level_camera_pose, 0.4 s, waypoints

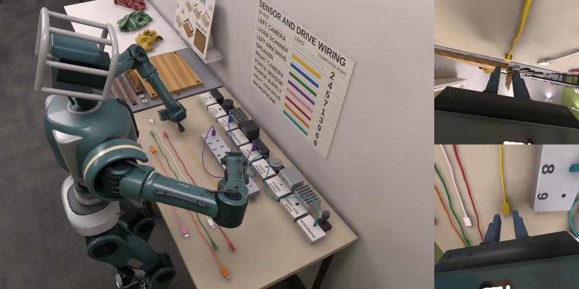R 54 1116 851, -1 100 -2, 80 2 60, 25. L -253 1118 1389, -38 51 77, -90 0 -44, 25. Base. Camera 1167, 0 70 72, 100 0 0
R514779463499600498580502560025 L437779597462551577410500456025 B500500500

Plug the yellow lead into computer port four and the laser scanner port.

R514787460499600499587501549025 L432786606460553575412500453025
